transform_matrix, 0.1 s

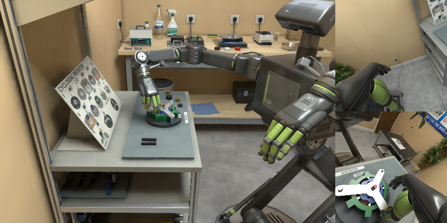R 485 -330 86, -1 -1 -100, -10 99 -1, 66, tips 17 3 124, 24 85 126, 6 84 126, -10 40 66, -21 39 60. L 350 305 261, -1 0 -100, -100 -1 1, 96, tips 15 12 123, 21 -106 124, 4 -106 125, -13 -107 122, -28 -104 102. Base. Camera 781 691 618, -30 -83 -46, -94 33 1
right matrix: -0.995 -0.103 -0.009 0.485 -0.103 0.995 -0.015 -0.330 0.011 -0.014 -1.000 0.086; gripper: 0.066; thumb: 0.017 0.003 0.124; index: 0.024 0.085 0.126; middle: 0.006 0.084 0.126; ring: -0.010 0.040 0.066; little: -0.021 0.039 0.060
left matrix: 0.009 -1.000 -0.005 0.350 -1.000 -0.009 -0.002 0.305 0.002 0.005 -1.000 0.261; gripper: 0.096; thumb: 0.015 0.012 0.123; index: 0.021 -0.106 0.124; middle: 0.004 -0.106 0.125; ring: -0.013 -0.107 0.122; little: -0.028 -0.104 0.102
base: 0.000 0.000 0.000

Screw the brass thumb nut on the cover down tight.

right matrix: -0.994 -0.105 -0.010 0.488 -0.105 0.994 -0.009 -0.316 0.010 -0.007 -1.000 0.086; gripper: 0.050; thumb: 0.015 0.010 0.124; index: 0.024 0.085 0.125; middle: 0.006 0.085 0.125; little: -0.021 0.039 0.059
left matrix: 0.010 -1.000 -0.006 0.350 -1.000 -0.009 -0.004 0.305 0.003 0.006 -1.000 0.261
